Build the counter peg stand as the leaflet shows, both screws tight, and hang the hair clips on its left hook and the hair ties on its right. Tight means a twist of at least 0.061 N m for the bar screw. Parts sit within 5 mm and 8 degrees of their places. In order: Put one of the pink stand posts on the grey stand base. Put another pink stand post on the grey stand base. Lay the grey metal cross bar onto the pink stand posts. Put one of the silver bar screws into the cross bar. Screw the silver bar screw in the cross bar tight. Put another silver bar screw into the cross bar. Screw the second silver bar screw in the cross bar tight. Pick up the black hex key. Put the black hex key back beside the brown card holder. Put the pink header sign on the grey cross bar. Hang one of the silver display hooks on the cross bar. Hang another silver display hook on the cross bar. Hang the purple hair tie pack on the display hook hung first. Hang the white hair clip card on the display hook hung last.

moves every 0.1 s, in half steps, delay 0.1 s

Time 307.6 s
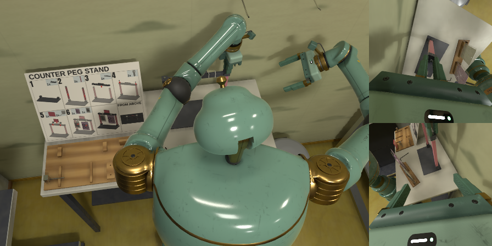C560 R592754447418557501502501600110e646721375 L541755457500600499527499404014e493719406

hold
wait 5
L501498498500488500500
L501498498500466500500
L500498500500452500500
L498500499500448500500
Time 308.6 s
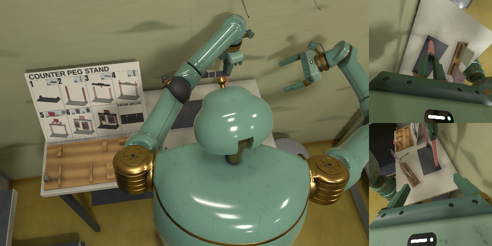C560 R592754447418557501502501600110e646721375 L541755457500600499538499408014e493719406

L498500499502448501500
L499500497502448501500
L501498498500446500500
L500498500500446500500
L500498500500448500500
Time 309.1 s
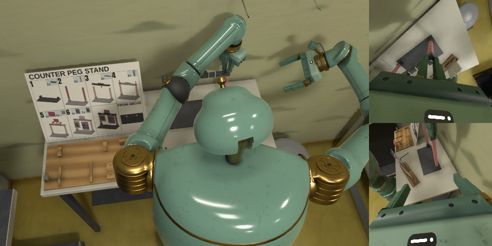C560 R592754447418557501502501600110e646721375 L541755458500600500578500437014e492719407

L498500499500448500500
L499498497500448500500
L501498498502448501500
L501498498502448501500
L498500499500446500500
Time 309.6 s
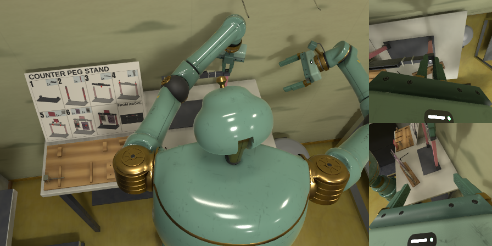C560 R592754447418557501502501600110e646721375 L540755458500600500598500482014e491718407

L498500499500446500500
L500498500500448500500
L501498498500448500500
L501500498500448500500
L498500499500448500500
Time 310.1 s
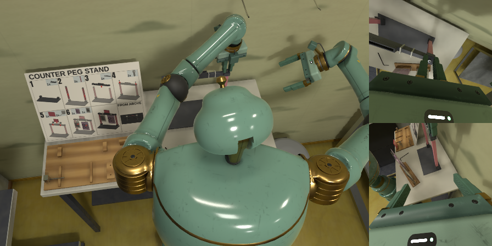C560 R592754447418557501502501600110e646721375 L540755457500600500595500532014e491717407

L498498499500448500500
L499498497502448501500
L501498498502458501500
L500500500500480500500
hold
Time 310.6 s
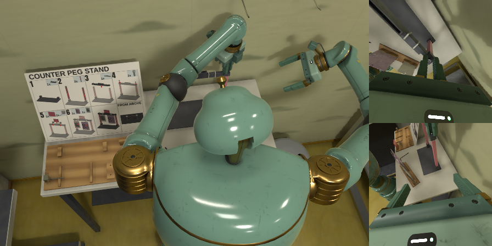C560 R592754447418557501502501600110e646721375 L540755457499600501570500571014e490717408

hold
hold
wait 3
L499498497500500500486
hold
hold
